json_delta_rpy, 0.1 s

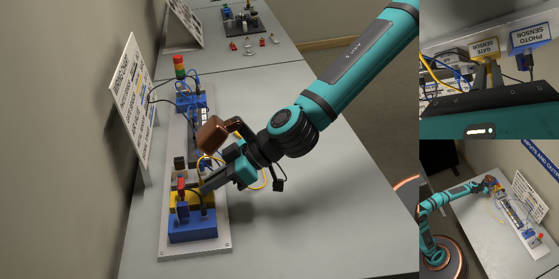R 813 -41 68, 79 -33 -51, 39 92 0, 13. Camera 1005 703 627, -24 -83 -50, -93 35 -14

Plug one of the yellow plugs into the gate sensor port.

{"arm": {"grip": 0.25}}
